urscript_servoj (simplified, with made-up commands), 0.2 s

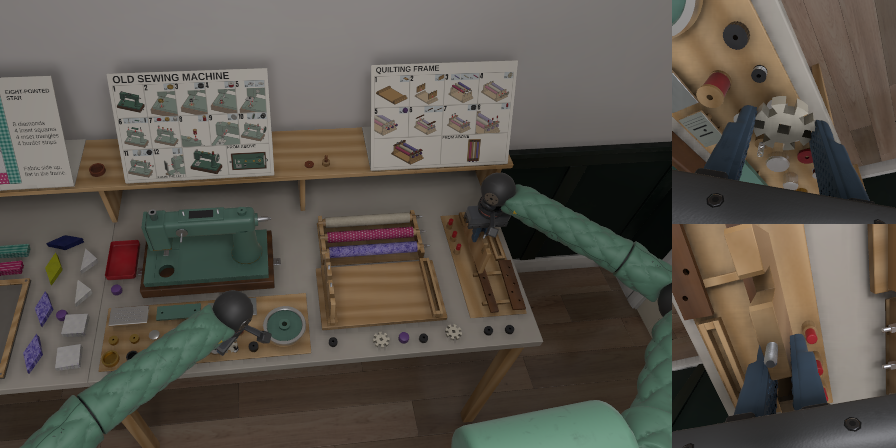R joints 76 46 -78 95 -100 92 -132, 837 -259 136, 0 0 -100, 0 100 0, 12. L joints 84 81 -94 130 -110 85 -78, 577 460 126, 13 16 -98, -79 62 0, 44. Torso joints 631. Base. Camera -58 310 1391, 61 -10 -78, -11 -99 4
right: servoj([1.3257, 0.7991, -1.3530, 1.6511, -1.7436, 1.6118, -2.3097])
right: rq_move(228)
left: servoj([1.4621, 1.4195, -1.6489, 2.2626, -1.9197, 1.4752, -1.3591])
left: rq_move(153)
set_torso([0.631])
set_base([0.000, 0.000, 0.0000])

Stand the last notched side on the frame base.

right: servoj([1.3151, 0.7770, -1.3556, 1.7331, -1.7461, 1.6217, -2.2079])
right: rq_move(255)
left: rq_move(175)
set_base([0.000, 0.000, -0.0001])
